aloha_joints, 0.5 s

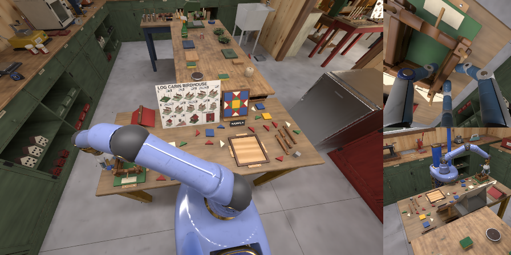R joints -65 55 -3 68 2 57 -26, 321 521 78, 0 -2 -100, 2 100 -2, 38, tips 0 -28 147, 23 14 146, -23 14 146. Torso joints 595. Base. Head -8 55. Camera 11 141 768, 57 -8 -82, -14 -99 0
[-1.140, 0.964, -0.049, 1.193, 0.032, 1.003, -0.453, 0.27, 0.000, -0.028, 0.147, 0.023, 0.014, 0.146, -0.023, 0.014, 0.146, 0.595, 0.000, 0.000, 0.000, -0.140, 0.961]

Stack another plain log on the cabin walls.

[-1.141, 0.965, -0.049, 1.179, 0.031, 1.015, -0.451, 0.28, 0.000, -0.029, 0.146, 0.024, 0.014, 0.146, -0.023, 0.014, 0.147, 0.595, 0.000, 0.000, 0.000, -0.141, 0.960]
